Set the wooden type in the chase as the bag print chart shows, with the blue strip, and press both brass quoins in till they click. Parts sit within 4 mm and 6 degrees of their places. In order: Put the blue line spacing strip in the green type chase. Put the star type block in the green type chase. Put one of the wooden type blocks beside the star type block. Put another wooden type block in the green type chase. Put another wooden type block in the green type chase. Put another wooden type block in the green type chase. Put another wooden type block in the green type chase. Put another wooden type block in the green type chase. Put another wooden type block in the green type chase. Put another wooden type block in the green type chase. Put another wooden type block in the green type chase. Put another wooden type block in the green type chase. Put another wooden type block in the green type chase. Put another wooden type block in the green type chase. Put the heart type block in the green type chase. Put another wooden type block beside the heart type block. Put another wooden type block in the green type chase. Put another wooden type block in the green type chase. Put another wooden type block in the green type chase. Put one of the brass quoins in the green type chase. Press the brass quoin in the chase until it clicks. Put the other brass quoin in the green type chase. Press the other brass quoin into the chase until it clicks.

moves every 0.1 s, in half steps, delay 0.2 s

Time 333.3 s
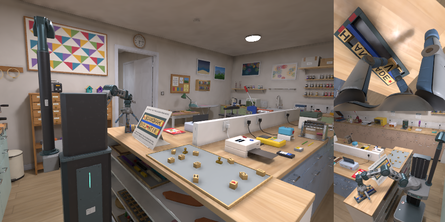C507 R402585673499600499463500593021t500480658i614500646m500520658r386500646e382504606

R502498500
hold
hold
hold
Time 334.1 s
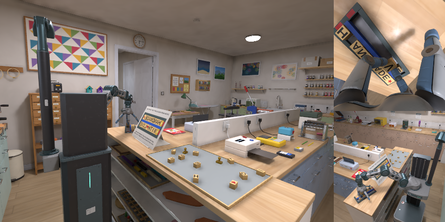C507 R403587673499600500462500593021t500480658i614500646m500520658r386500646e382505606

R502514502
R506508501
R506506501
R502508502
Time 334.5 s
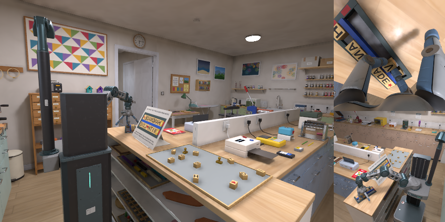C507 R403591674500600500462500593021t500480658i614500646m500520658r386500646e382506607

R498512502
R497514505
R496512511
R493508518
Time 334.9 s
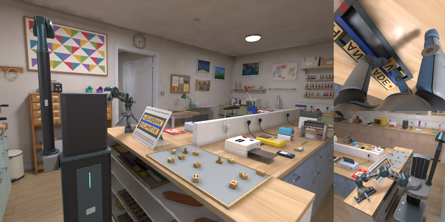C507 R403593674500600500462500593021t500481658i614500646m500520658r386500646e383507608

R494504520
R494504520
R495502517
R496502513t500504498i499500500m500497499
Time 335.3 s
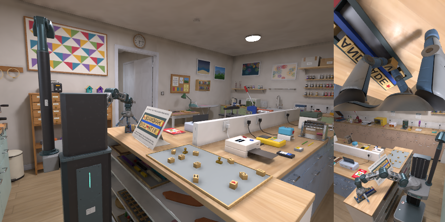C507 R402594677500600500462500593020t500480658i614500646m500519657r386500646e383510610

hold
hold
hold
R498496498
